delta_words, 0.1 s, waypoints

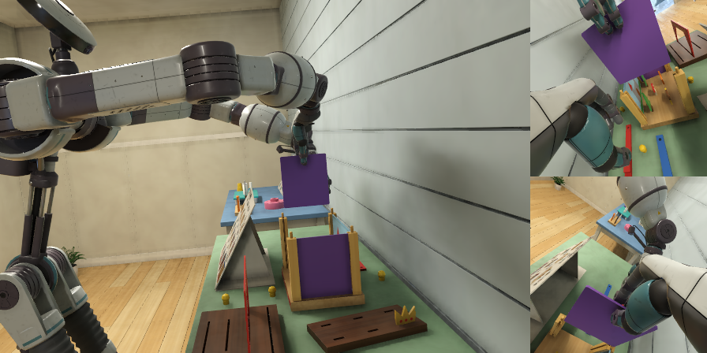R 114 106 1369, 0 100 -1, -5 1 100, 0, tips 21 48 153, 30 67 154, 6 68 154. L 169 249 1530, 4 99 -13, -35 14 93, 44, tips 21 -25 153, 29 -90 154, 6 -90 154. Base. Camera 1252, -1 11 99, 100 9 0

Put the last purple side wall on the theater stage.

R right 1 down 6 near 1 tipaway 3 cw 1t500512496i499492497m501496498 L left 1 close 1t500500500i500501500 B499500500
